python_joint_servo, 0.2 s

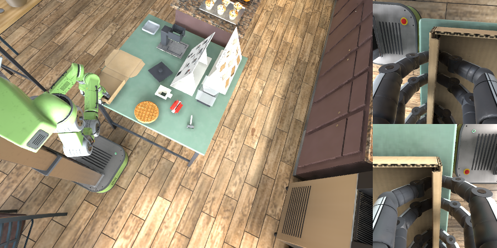R joints -32 -27 64 63 135 127 -15, 385 -6 775, -1 0 -100, -100 -3 1, 3, tips 18 -8 144, 18 11 145, -18 10 145, -18 -9 144. L joints -16 -21 41 89 121 148 -41, 385 103 778, -7 -1 -100, 100 4 -7, 7, tips 18 11 145, 18 -11 147, -18 -13 147, -18 10 146. Torso joints 680. Base. Camera -22 -723 2064, 38 7 -92, 43 -89 11
right.servo_j([-0.559, -0.467, 1.124, 1.105, 2.361, 2.216, -0.260])
right.gripper.move(0.003)
right.move_thumb(0.018, -0.008, 0.144)
right.move_index(0.018, 0.011, 0.145)
right.move_middle(-0.018, 0.010, 0.145)
right.move_ring(-0.018, -0.009, 0.144)
left.servo_j([-0.284, -0.361, 0.719, 1.545, 2.120, 2.580, -0.716])
left.gripper.move(0.007)
left.move_thumb(0.018, 0.011, 0.145)
left.move_index(0.018, -0.011, 0.147)
left.move_middle(-0.018, -0.013, 0.147)
left.move_ring(-0.018, 0.010, 0.146)
torso.move(0.680)
base.move(0.000, 0.000, 0.000)

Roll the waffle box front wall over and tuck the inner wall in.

right.servo_j([-0.561, -0.478, 1.116, 1.127, 2.372, 2.193, -0.244])
right.gripper.move(0.000)
right.move_thumb(0.018, 0.012, 0.133)
right.move_index(0.018, -0.023, 0.123)
right.move_middle(-0.018, -0.022, 0.125)
right.move_ring(-0.018, 0.022, 0.123)
left.servo_j([-0.289, -0.384, 0.752, 1.557, 2.096, 2.605, -0.736])
left.gripper.move(0.009)
left.move_thumb(0.018, 0.013, 0.145)
left.move_index(0.018, -0.013, 0.146)
left.move_middle(-0.018, -0.014, 0.146)
left.move_ring(-0.018, 0.012, 0.145)
